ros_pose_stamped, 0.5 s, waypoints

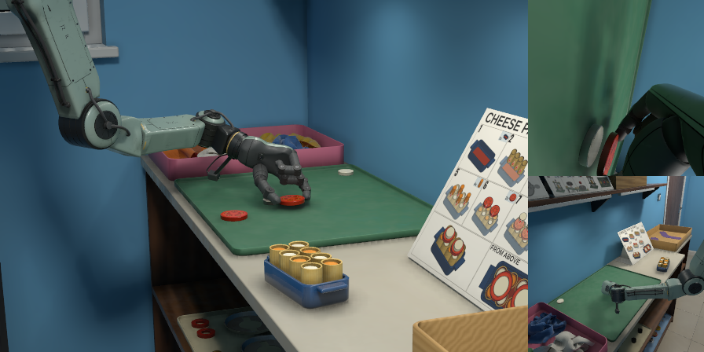R 595 -164 30, -30 -82 -50, 94 -34 0, 34, tips 20 19 149, 20 91 150, 8 53 79, -13 51 70. Base. Camera -686 -1455 501, 66 71 -23, 73 -68 -2
pose: {position: {x: 0.5949, y: -0.1637, z: 0.0298}, orientation: {x: 0.708, y: 0.497, z: -0.412, w: 0.287}}
gripper: {position: 0.0339}
thumb: {thumb_x: 0.0204, thumb_y: 0.0193, thumb_z: 0.1487}
index: {index_x: 0.0196, index_y: 0.0913, index_z: 0.1497}
middle: {middle_x: 0.0083, middle_y: 0.0532, middle_z: 0.0793}
ring: {ring_x: -0.0132, ring_y: 0.0508, ring_z: 0.0698}
base: {forward: 0.0000, left: 0.0000, turn_left: 0.000}

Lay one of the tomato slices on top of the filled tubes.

pose: {position: {x: 0.5607, y: -0.2001, z: 0.0598}, orientation: {x: 0.709, y: 0.496, z: -0.408, w: 0.292}}
gripper: {position: 0.0189}
thumb: {thumb_x: 0.0203, thumb_y: 0.0252, thumb_z: 0.1480}
index: {index_x: 0.0203, index_y: 0.0858, index_z: 0.1495}
middle: {middle_x: 0.0083, middle_y: 0.0527, middle_z: 0.0796}
ring: {ring_x: -0.0132, ring_y: 0.0508, ring_z: 0.0697}
base: {forward: 0.0002, left: 0.0000, turn_left: 0.001}
